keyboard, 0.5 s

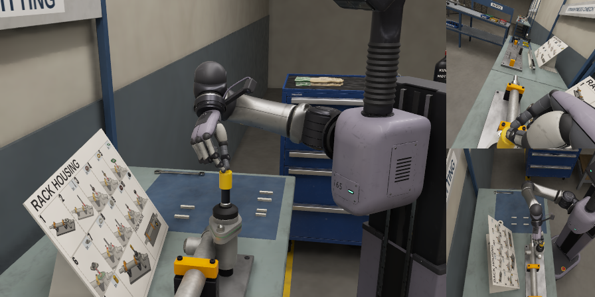R -1 320 856, 40 88 -27, -54 -1 -84, 0, tips 13 34 103, 14 47 105, 5 36 62, -8 34 55. Base. Camera 572, 0 31 95, 100 1 0

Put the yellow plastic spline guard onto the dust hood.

> d2 f8 w1 z3 thumb 0 -5 1 index 0 1 1
